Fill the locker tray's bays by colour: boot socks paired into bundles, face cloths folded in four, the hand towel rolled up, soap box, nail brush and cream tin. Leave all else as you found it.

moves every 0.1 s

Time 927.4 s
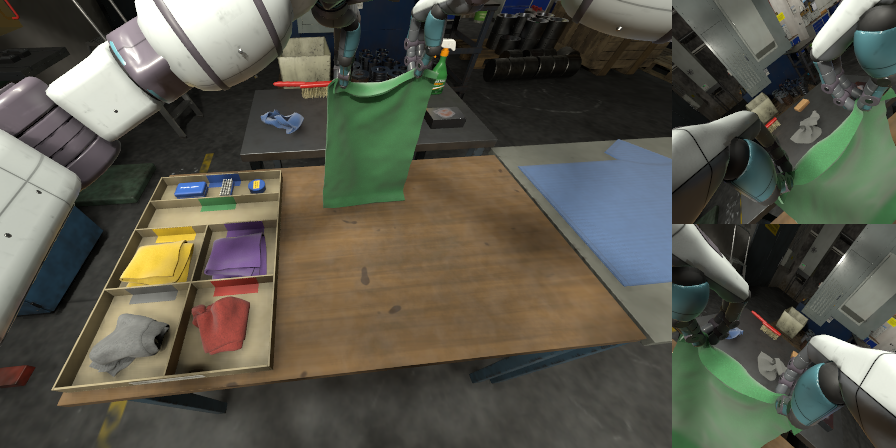C551 R546554412499599512473488595000t523552651i531571653m506568652e638515302 L504557408499599512492512401000t522450652i529430654m506431653e406545323 E494550

R498474518 L497477517502500500500
R500484512501501500500 L498486511
L500494505
R501498501
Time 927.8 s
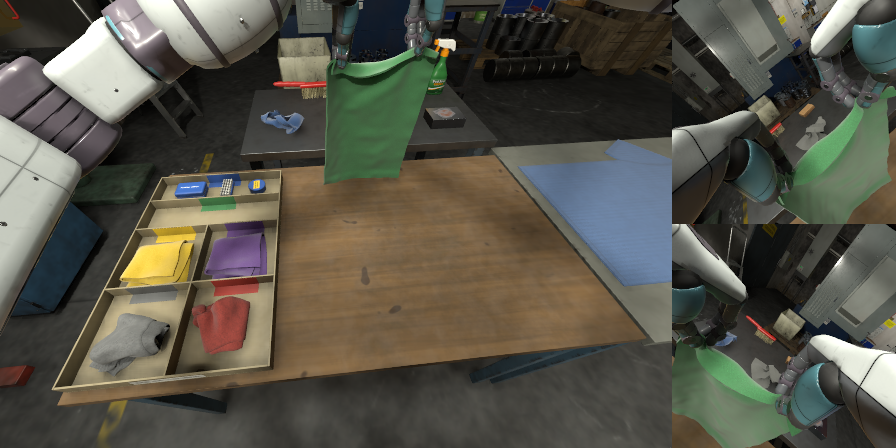C551 R546546417499599513474487596000t523552651i531571653m506568652e635512304 L503551413499599513491513401000t522450652i529430654m506431653e408542324 E494550

L500500499501500500500
hold
L499500500
hold
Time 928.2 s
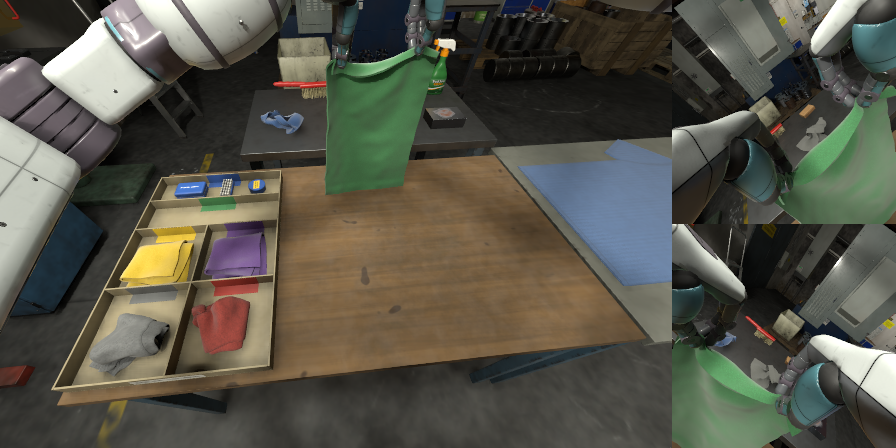C550 R546546417499599514474486595000t523552651i531571653m506568652e635512304 L503550413499599514492514401000t522450652i529430654m506431653e408542324 E494550

hold
hold
hold
hold
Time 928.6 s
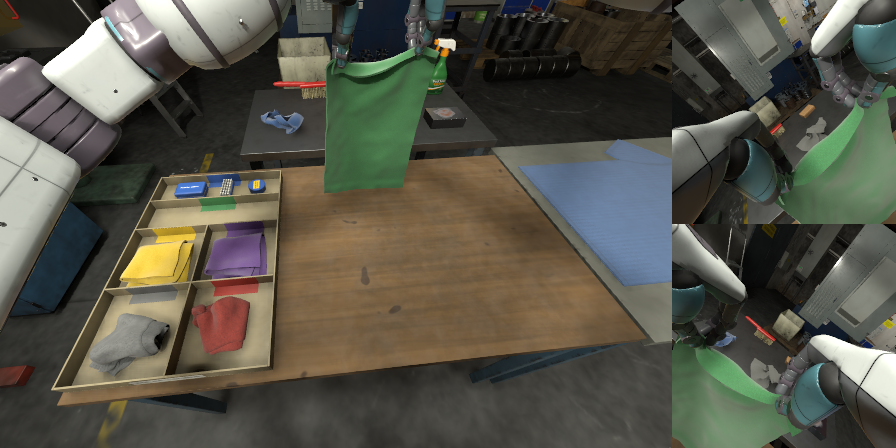C551 R546546417499599514474486595000t523552651i531571653m506568652e635512304 L503550413499599514492514401000t522450652i529430654m506431653e408542324 E494550

hold
hold
hold
hold
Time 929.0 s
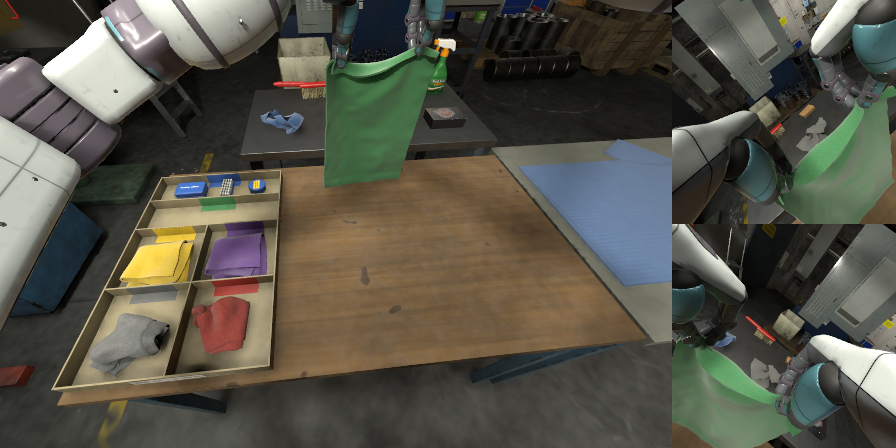C551 R546546417499599514474486595000t523552651i531571653m506568652e635512304 L503550413499599514492514401000t522450652i529430654m506431653e408542324 E494550

hold
hold
hold
hold
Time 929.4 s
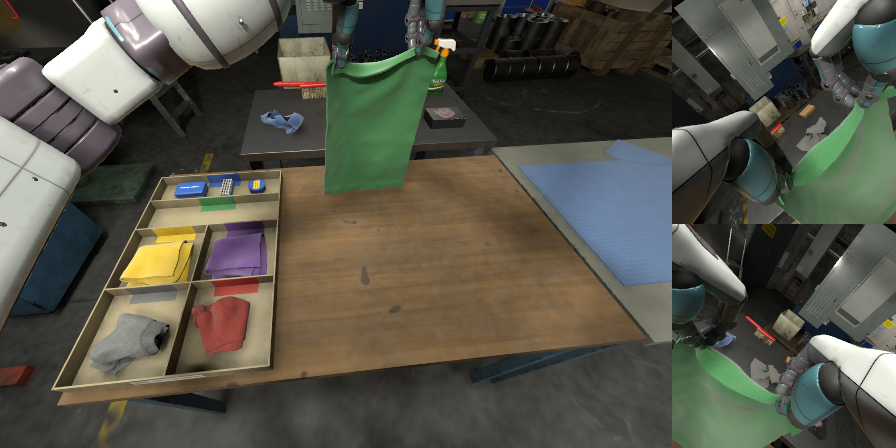C551 R546546417499599514474486595000t523552651i531571653m506568652e635512304 L503550413499599514492514401000t522450652i529430654m506431653e408542324 E494550

hold
hold
hold
hold
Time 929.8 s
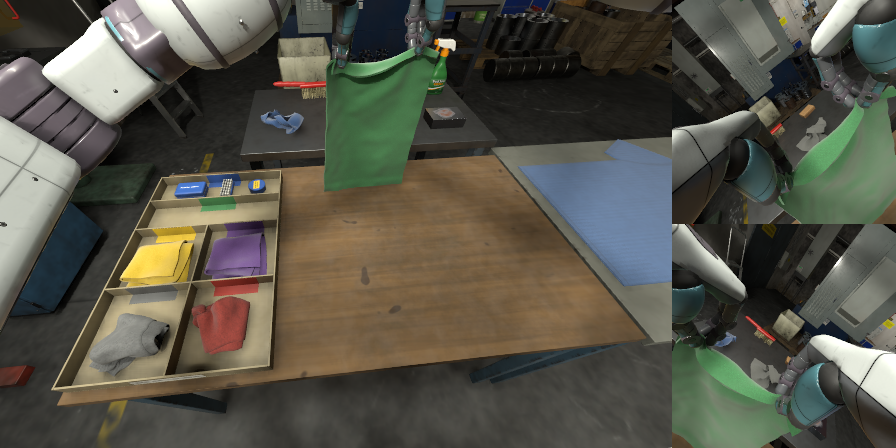C551 R546546417499599514474486595000t523552651i531571653m506568652e635512304 L503550413499599514492514401000t522450652i529430654m506431653e408542324 E494550

hold
hold
hold
hold
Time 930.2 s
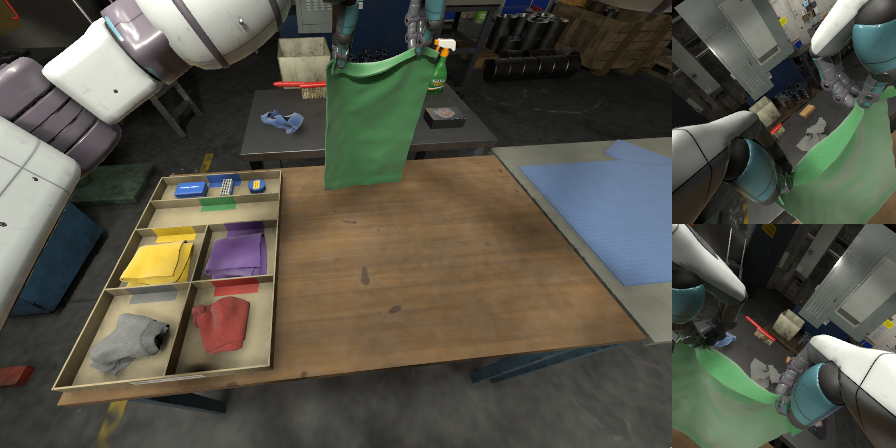C551 R546546417499599514474486595000t523552651i531571653m506568652e635512304 L503550413499599514492514401000t522450652i529430654m506431653e408542324 E494550

hold
hold
hold
R499500507 L499499506
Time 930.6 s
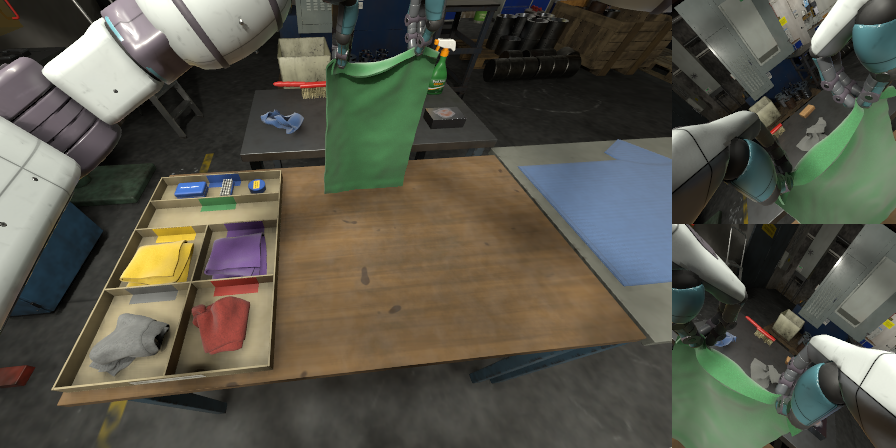C551 R546546417499599514474486595000t523552651i531571653m506568652e635512304 L503550413499599514492514401000t522450652i529430654m506431653e408542324 E494550

R498500516 L497498514
R497500524 L496498523
R497501527e485498513 L496499528e511492503
R498500525e486497512 L497499526e512492504
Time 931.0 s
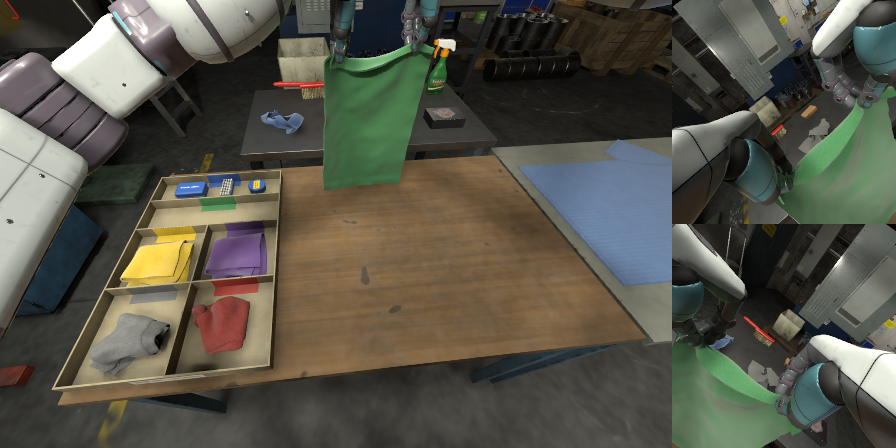C551 R545547425499599513474487596000t523552651i531571653m506568652e630513309 L502550421499599513492513401000t522450652i529430654m506431653e411541325 E494550

R498499520e488497509 L498498520500500500500
R499501511 L498501511
R500500506 L499500506
R501504501 L500504501
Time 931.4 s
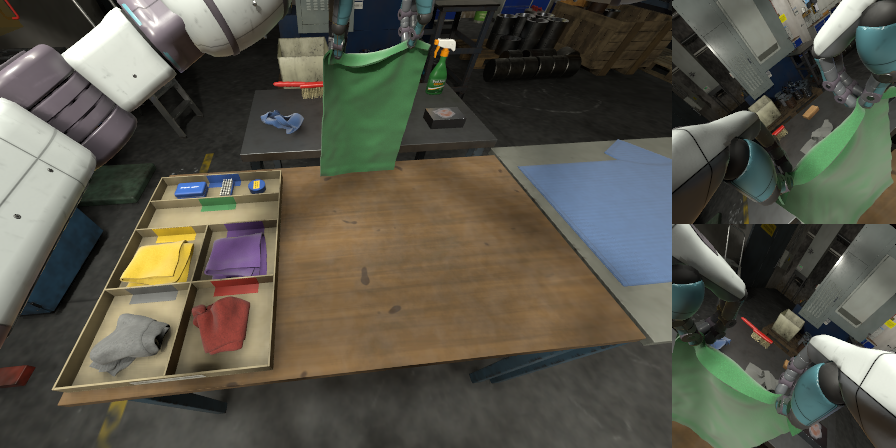C551 R545546431499599514474487596000t523552651i531571653m506568652e626512312 L501550427499599513492513401000t522450652i529430654m506431653e414539326 E494550

R501512499 L500512497
R501518497 L500517495
R501520495500499501500 L501518494
R501521489499499501500 L501520491499499500500
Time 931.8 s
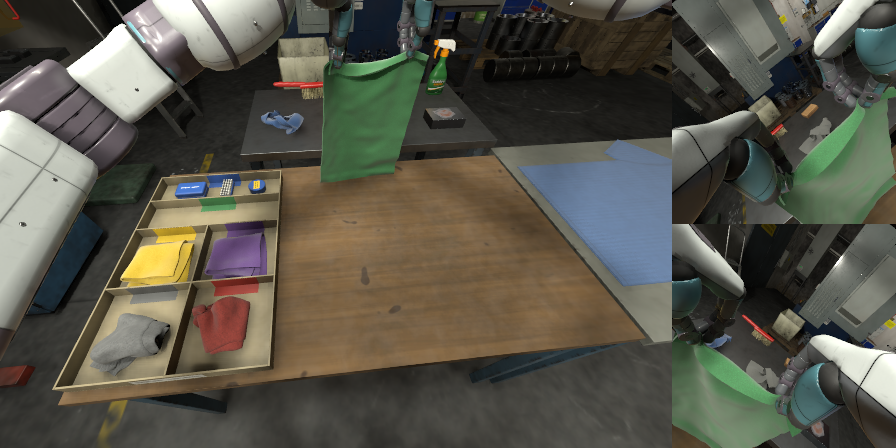C551 R545553430499599514473486595000t523552651i531571653m506568652e628515311 L501556425499599514492513401000t522450652i529430654m506431653e412544326 E494550

R501520483 L501519486498500500500
R502522477498500500500e513504489 L502521480498500500500e490510496
R503524473498500500500 L503522475498500500500
R502525471497500499500 L503522473498500500500
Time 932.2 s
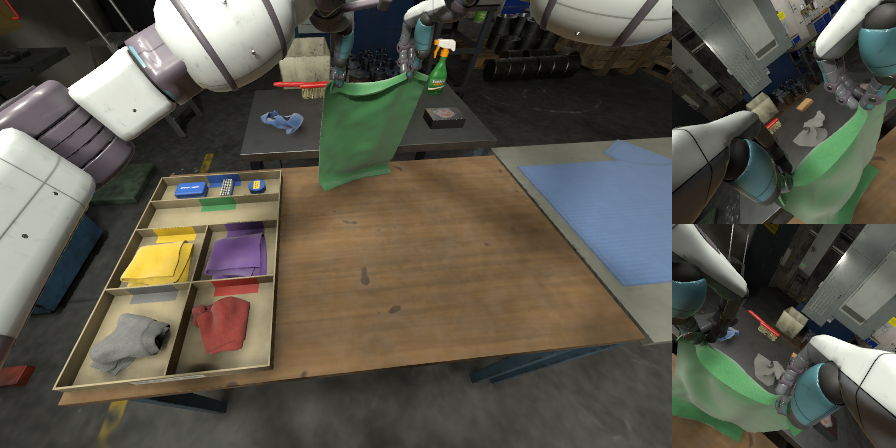C551 R545562422498599512473488595000t523552651i531571653m506568652e634518307 L502564418499599512492511401000t522450652i529430654m506431653e409548324 E494550

R503527471 L502523473497500500500
R504527471497500500500 L503526473496500500500
R505529470496500500500 L503529473496500500500
R506530469e515508486 L503531471497500500500e489516493
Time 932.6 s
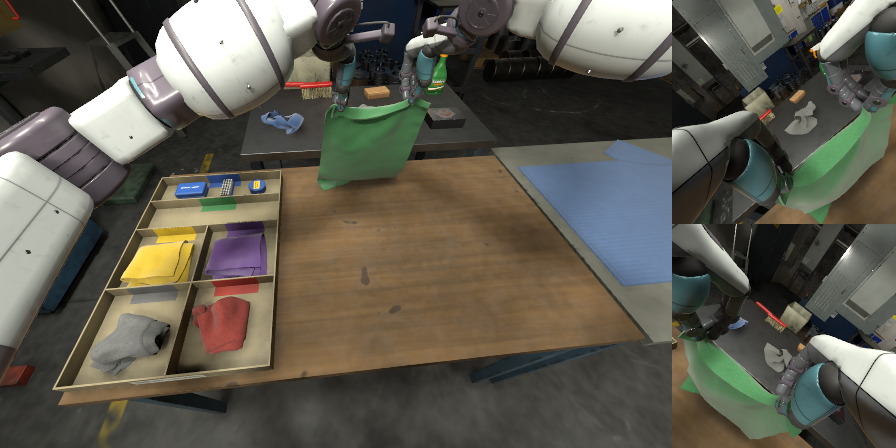C551 R547573410499600508473492596000t523552651i531571653m506568652e640522302 L503575407499600508492508401000t522450652i529430654m506431653e404556322 E494550

R504531469497500500500e514508486 L503530469497500500500
R503532467497500500500e513509486 L503531467497500500500e489517492
R502535465496500500500e513512487 L503533466496500500500e490519491
R502533465497500500500e513510485 L504532466497500500500e491517490
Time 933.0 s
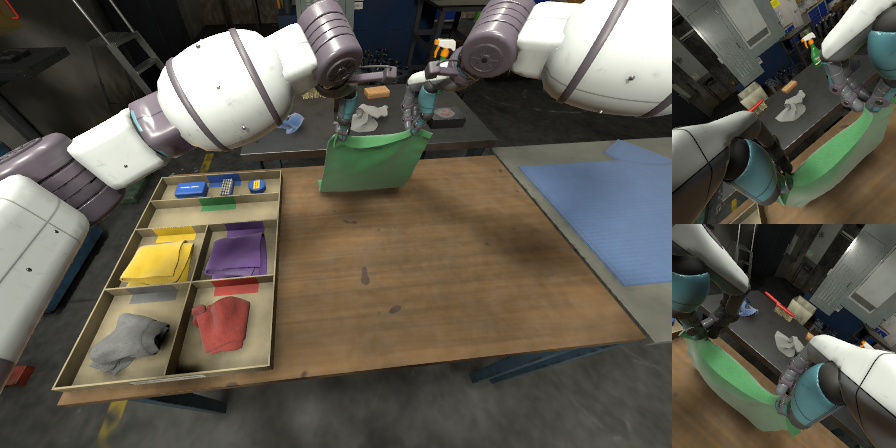C551 R548585396499600505473495596000t523552651i531571653m506568652e646526295 L504587394500600505492505400000t522450652i529430654m506431653e400563318 E494550

R504537462496500500500 L504537464496500500500e492522490
R504533463497500500500 L504535465496500500500e492522491
R504532463497500499500 L504532465496500500500e493520491
R503534462497500499500 L504533465e494520491
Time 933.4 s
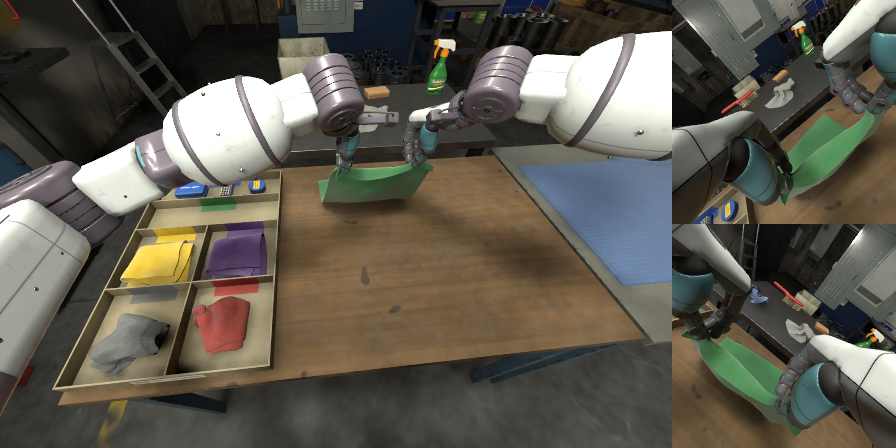C550 R550600381499600501473499596000t523552651i531571653m506568652e651531289 L505601379500600500492500400000t522451652i529430654m506431653e396571314 E494550

R503533462 L504530466e495519490
R503537462498500500500 L503532465498500500500e494520489
R503537463 L503533464e494520489
R504536463498500500500 L503533464e495521489
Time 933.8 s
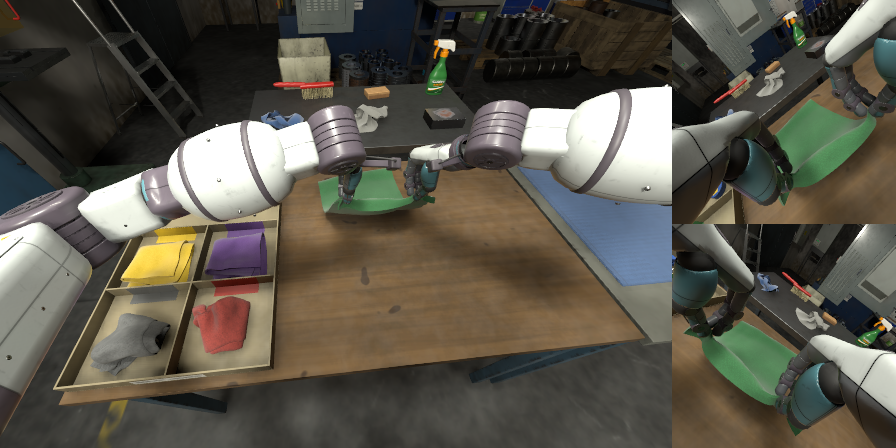C550 R551614366500600499473501596000t523552651i531571653m506568652e656536282 L507615365500600499492499400000t522451652i529430654m506431653e394580310 E494550

R504533463 L503532465498500500500e496521489
R503530465498499500500 L503531466e497520489
R503531465 L502532467e497519488
R502530468498500500500 L502531468498500500500e498519488
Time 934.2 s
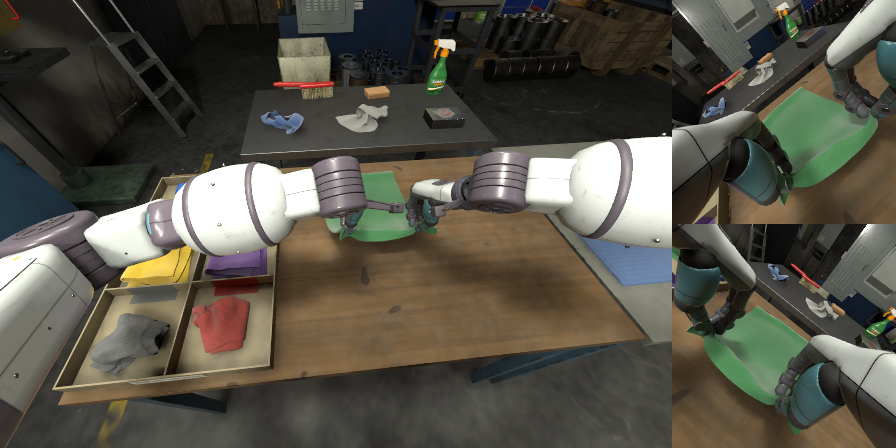C550 R552627351500600497473503596000t523552651i531571653m506568652e659541276 L508627351500600497492497400000t522451652i529430654m506431653e392588305 E494550

R502527472 L502528471e498517489
R503526475 L503525475
R503524477501500500500 L504523478501501501500
R503521478502500500500 L504521480
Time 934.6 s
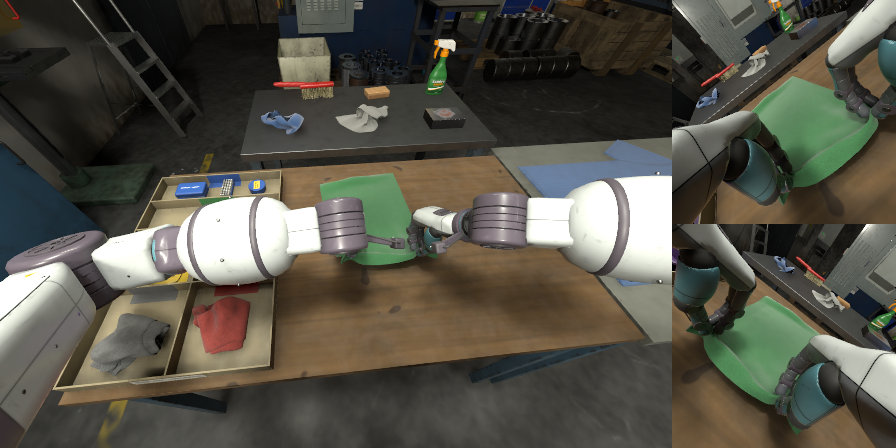C551 R553638341500600497473503596000t523552651i531571653m506568652e661545272 L509638340500600497492497400000t522451652i529430654m506431653e392595301 E494550

R502519479502500500500 L504518482502500500500
R502515484 L503514486502500500500
R501511489501500500500 L502509490
R500506495 L501505495
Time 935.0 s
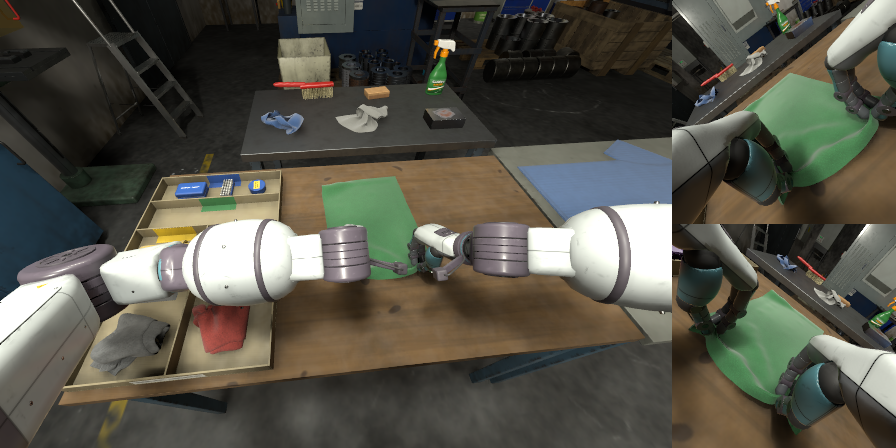C550 R554644334500600499473501596000t523552651i531571653m506568652e662548269 L510644335500600499492499400000t522451652i529430654m506431653e393599299 E494550

hold
hold
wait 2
Rt501514495i498488496m500497499 Lt502478492i500516494m500505498
R501500500t500511496i499490497m500498499 L499499500501500500500t501489496i500509496m500502499
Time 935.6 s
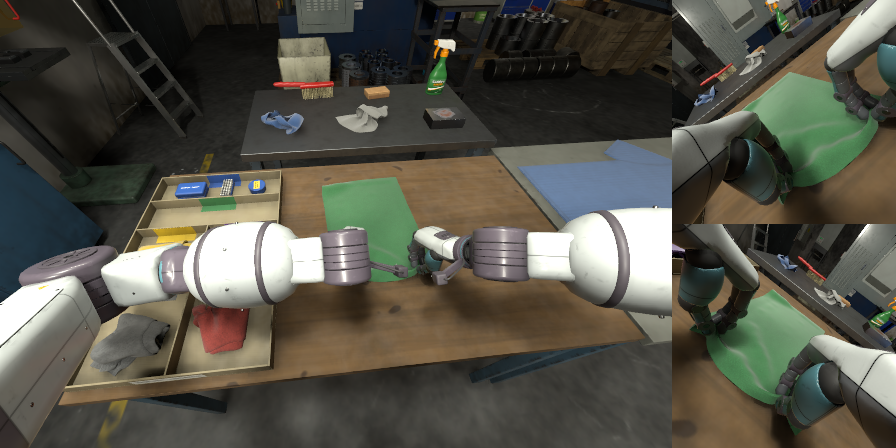C550 R554645334500600500473500596000t522552651i530571654m506568652e662548269 L510644334500600499492499400000t523450652i530430655m506430653e393600298 E494550

R501499501501500500500t500506498i499494498m500501500 L498498500t499504501i500498500m500495501e498496501
R501497501t500498500i500498499m500503501 L498498500t499505501i500498500m500498501e497496502
R500494501t499489502i500505501m499508502 L499495500t499510501i500495500m500495501
R500491501t499491502i500502501m499505502 L499492500t499506500i500497500m500498500
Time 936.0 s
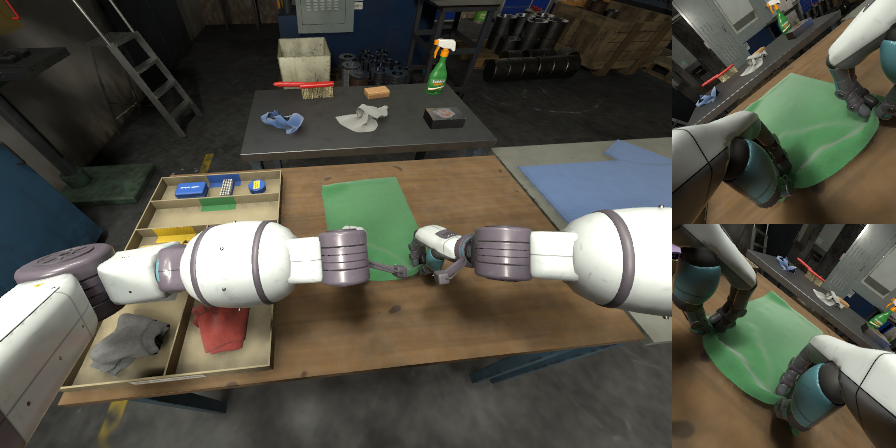C551 R554643334500600500473500596008t522545652i530573654m506574654e663548268 L510643334500600500492500400011t521458653i530426654m506426654e392598299 E494550

R501483504t499489502i500506501m500506501 L500483503t500506500i500496500m500496500
R501477506t500496500i500502500m500501500 L499477506t500501500i500499500m500499500
R501476510t500495500i500504500m500504500e501489499 L500476508t500504500i500496500m500496500e501487508
R500479514t501500500i500501500m500501500 L499479511t500502500i500498500m500498500e500487508
